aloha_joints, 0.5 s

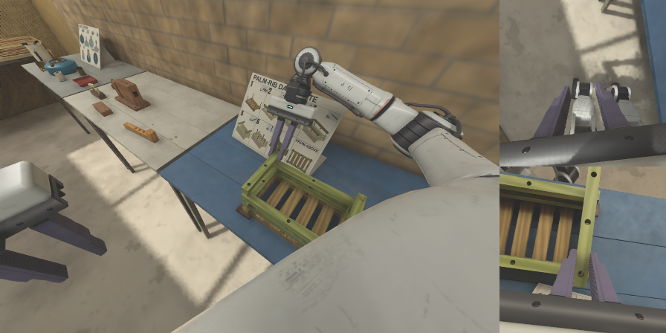R joints 60 58 -47 90 -81 105 -83, 438 -296 956, -17 37 -91, 91 42 0, 21. L joints 108 49 -86 128 -70 96 -84, 327 169 1038, 0 -1 -100, 26 -97 1, 42. Torso joints 365. Base. Camera 139 -38 1332, 58 -32 -75, -48 -88 0
[1.882, 0.849, -1.505, 2.228, -1.224, 1.673, -1.474, 0.33, 1.050, 1.005, -0.823, 1.579, -1.413, 1.837, -1.456, 0.16, 0.365, 0.000, 0.000, 0.000]

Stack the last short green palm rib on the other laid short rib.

[1.882, 0.848, -1.505, 2.228, -1.224, 1.673, -1.474, 0.33, 1.032, 1.006, -0.827, 1.578, -1.421, 1.817, -1.468, 0.09, 0.365, 0.000, 0.000, -0.001]
